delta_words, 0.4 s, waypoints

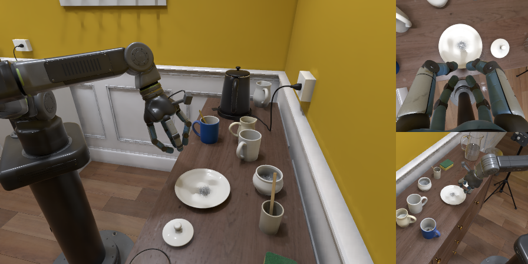R -61 347 534, 38 91 -18, -86 28 -42, 28, tips 0 -22 146, 22 0 147, 0 22 147, -22 0 146. Camera 500, 0 50 87, 100 0 0

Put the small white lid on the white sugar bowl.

R left 13 down 54 near 150 tipaway 2 ccw 7 tipleft 1 open 1t500500500i500500500m500500500r500500500
